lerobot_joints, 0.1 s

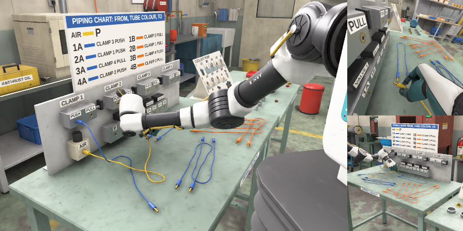R joints 11 45 61 3 -91 144, 297 -720 48, 19 -37 -91, -89 -46 0, 0, tips 16 37 125, 16 55 126, 6 44 66, -10 42 59, -22 41 53. Torso joints 389. Base. Camera 374 247 528, -18 -91 -38, -98 20 1
{"j1.pos": 11.3, "j2.pos": 44.9, "j3.pos": 61.0, "j4.pos": 2.5, "j5.pos": -91.2, "j6.pos": 144.0, "grip.pos": 0, "thumb_x.pos": 16.1, "thumb_y.pos": 37.0, "thumb_z.pos": 124.6, "index_x.pos": 16.4, "index_y.pos": 55.0, "index_z.pos": 125.7, "middle_x.pos": 6.3, "middle_y.pos": 44.4, "middle_z.pos": 66.2, "ring_x.pos": -9.6, "ring_y.pos": 41.9, "ring_z.pos": 59.2, "little_x.pos": -21.8, "little_y.pos": 41.0, "little_z.pos": 53.2, "t1.pos": 389.3, "forward.pos": 0.0, "left.pos": 0.0, "turn_left.pos": 0.0}

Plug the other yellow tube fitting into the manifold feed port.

{"j1.pos": 8.4, "j2.pos": 44.6, "j3.pos": 67.0, "j4.pos": 1.9, "j5.pos": -89.5, "j6.pos": 140.5, "grip.pos": 1, "thumb_x.pos": 16.1, "thumb_y.pos": 42.8, "thumb_z.pos": 123.3, "index_x.pos": 17.3, "index_y.pos": 49.6, "index_z.pos": 123.8, "middle_x.pos": 6.2, "middle_y.pos": 44.4, "middle_z.pos": 65.7, "ring_x.pos": -9.6, "ring_y.pos": 41.9, "ring_z.pos": 59.3, "little_x.pos": -21.5, "little_y.pos": 41.0, "little_z.pos": 52.9, "t1.pos": 389.3, "forward.pos": -0.1, "left.pos": 0.1, "turn_left.pos": 0.0}
